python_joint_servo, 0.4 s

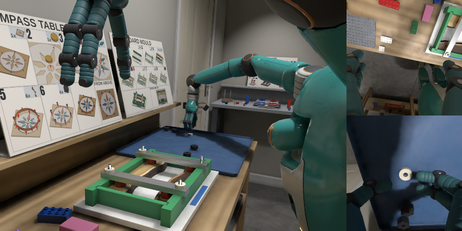R joints 98 84 -117 51 127 -69 -103, 473 -637 892, 0 0 -100, 17 99 0, 34, tips 0 -26 129, 12 25 131, -12 25 131. L joints 117 79 -67 83 -71 116 -54, 470 337 1199, 0 0 -100, 0 -100 0, 126, tips 0 75 145, 12 -74 147, -12 -74 147. Torso joints 456. Base. Camera 298 702 1218, 19 -96 -19, -98 -20 5
right.servo_j([1.707, 1.469, -2.042, 0.896, 2.223, -1.204, -1.797])
right.gripper.move(0.034)
right.move_thumb(0.000, -0.026, 0.129)
right.move_index(0.012, 0.025, 0.131)
right.move_middle(-0.012, 0.025, 0.131)
left.servo_j([2.037, 1.387, -1.168, 1.456, -1.241, 2.019, -0.943])
left.gripper.move(0.126)
left.move_thumb(0.000, 0.075, 0.145)
left.move_index(0.012, -0.074, 0.147)
left.move_middle(-0.012, -0.074, 0.147)
torso.move(0.456)
base.move(0.000, 0.000, 0.000)

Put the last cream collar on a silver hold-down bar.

right.servo_j([1.694, 1.466, -2.039, 0.902, 2.223, -1.188, -1.791])
left.servo_j([2.037, 1.386, -1.168, 1.455, -1.241, 2.019, -0.944])
